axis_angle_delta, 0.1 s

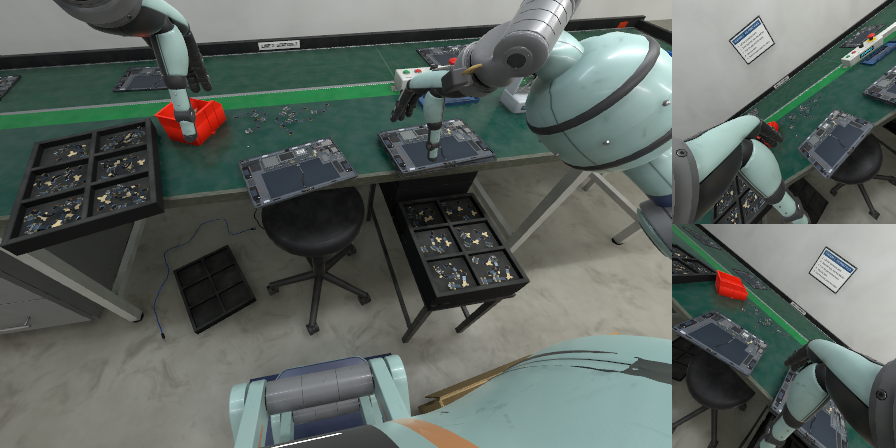R 520 -223 169, 5 4 -100, 97 24 5, 96, tips 15 -12 123, 21 106 124, 4 106 125, -13 107 122. L 487 109 274, 0 0 -100, -100 0 0, 96, tips 15 12 123, 21 -106 124, 4 -106 125, -13 -107 122. Camera 121 -13 467, 60 -10 -80, -17 -99 0

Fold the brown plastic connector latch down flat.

right position: 3.5 3.4 -1.6; rotation: 0.19 -0.27 0.95 8.5; thumb: 0.0 0.0 0.0; ring: 0.0 0.0 0.0
left position: 0.0 0.0 0.0
